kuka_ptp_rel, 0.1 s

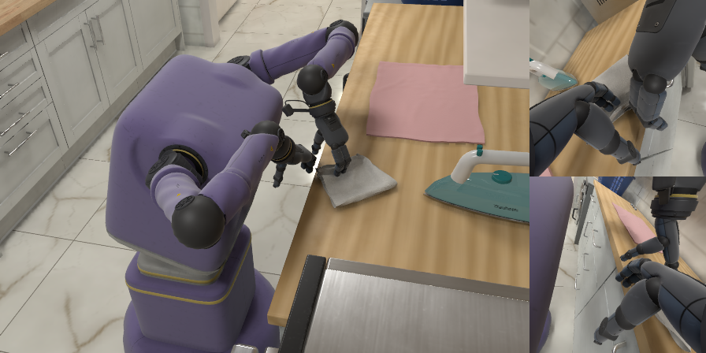R joints 144 55 -99 143 102 -52 42, 381 -104 914, -11 8 -99, 59 80 0, 80, tips 17 -8 105, 26 88 107, 7 88 107. L joints 130 14 -85 113 87 -79 65, 456 -41 922, -11 9 -99, -79 59 14, 75, tips 17 5 106, 26 -85 106, 7 -85 106. Torso joints 128. Camera 656 -1144 1730, -25 76 -61, 96 27 -6

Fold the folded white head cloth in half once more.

R: PTP_REL {A1 -0.21, A2 -0.01, A3 -0.05, A4 -0.35, A5 0.01, A6 -0.03, A7 -0.41}
L: GRIP(75.6)
